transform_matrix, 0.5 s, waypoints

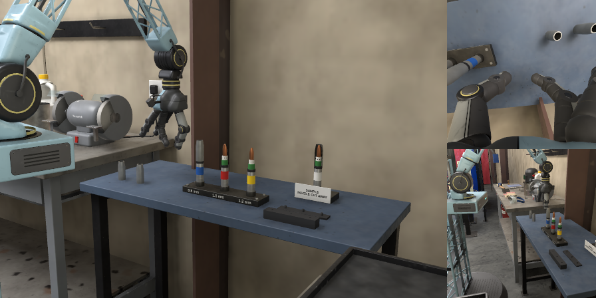R 626 87 147, 0 0 -100, -3 100 0, 38, tips 0 -32 175, 30 125 157, 0 29 178, -30 125 157. Camera -339 -1160 449, 68 70 -20, 72 -69 0
matrix: -1.000 -0.031 -0.002 0.626 -0.031 1.000 0.000 0.087 0.002 0.000 -1.000 0.147; gripper: 0.038; thumb: 0.000 -0.032 0.175; index: 0.030 0.125 0.157; middle: 0.000 0.029 0.178; ring: -0.030 0.125 0.157

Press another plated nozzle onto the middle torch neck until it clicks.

matrix: -0.783 0.622 0.012 0.568 0.622 0.783 0.014 0.145 -0.001 0.019 -1.000 0.128
